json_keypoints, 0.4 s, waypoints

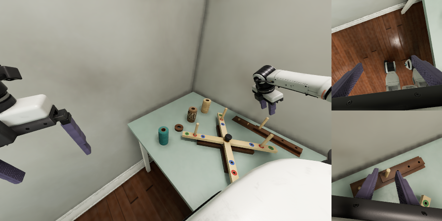R 280 -788 179, -23 -54 -81, -92 39 0, 44. L 399 131 297, 0 0 -100, 0 -100 0, 128. Base. Head -30 39. Camera 144 -42 570, 67 -39 -63, -50 -87 0
{"right": {"points": [307.7, -723.4, 275.6, 309.8, -800.9, 178.6, 250.8, -776.0, 178.5]}, "left": {"points": [398.5, 131.0, 416.7, 398.6, 56.8, 296.8, 398.6, 204.8, 296.6]}, "base": [0.0, 0.0, 0.000], "head": [-0.521, 0.684]}

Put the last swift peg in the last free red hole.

{"right": {"points": [295.8, -768.6, 233.7, 280.2, -847.6, 139.2, 227.6, -811.1, 139.1]}, "left": {"points": [398.8, 130.8, 416.7, 398.7, 56.7, 296.7, 398.7, 204.7, 296.6]}, "base": [0.2, 0.1, 0.000]}
